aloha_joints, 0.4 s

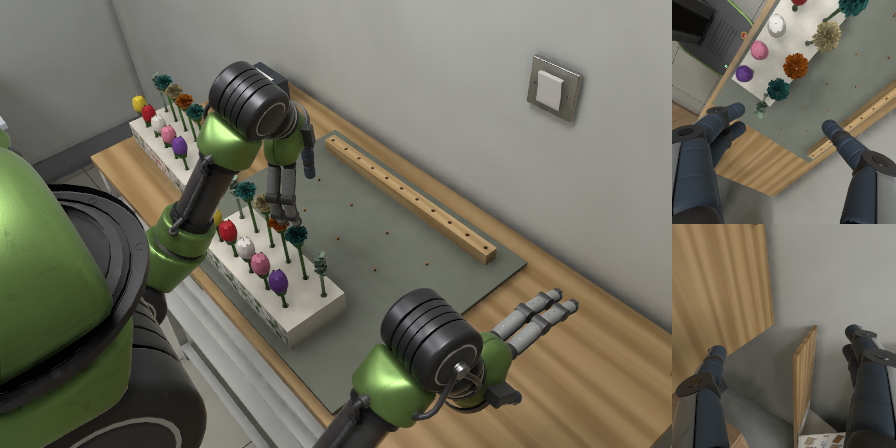R joints 4 -7 137 -3 -108 -4, 521 -259 234, 88 -6 -47, 47 4 88, 126, tips 0 -75 146, 12 74 147, -12 74 147. L joints -19 10 135 -35 -111 -148, 465 150 260, 5 -1 -100, 82 58 4, 85, tips 0 52 145, 12 -50 147, -12 -51 147. Torso joints 704. Base. Camera 103 -487 909, 39 59 -70, 78 -62 -8
[-0.335, 0.175, 2.351, -0.606, -1.942, -2.575, 0.67, 0.000, 0.052, 0.145, 0.012, -0.050, 0.147, -0.012, -0.051, 0.147, 0.073, -0.128, 2.398, -0.052, -1.878, -0.078, 1.00, 0.000, -0.075, 0.146, 0.012, 0.074, 0.147, -0.012, 0.074, 0.147, 0.704, 0.000, 0.000, 0.000]

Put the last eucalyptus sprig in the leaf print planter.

[-0.004, 0.162, 2.412, -0.392, -1.778, -2.731, 0.73, 0.000, 0.055, 0.145, 0.012, -0.054, 0.147, -0.012, -0.055, 0.147, 0.073, -0.128, 2.398, -0.052, -1.879, -0.078, 1.00, 0.000, -0.075, 0.146, 0.012, 0.074, 0.147, -0.012, 0.074, 0.147, 0.704, 0.000, 0.000, 0.000]
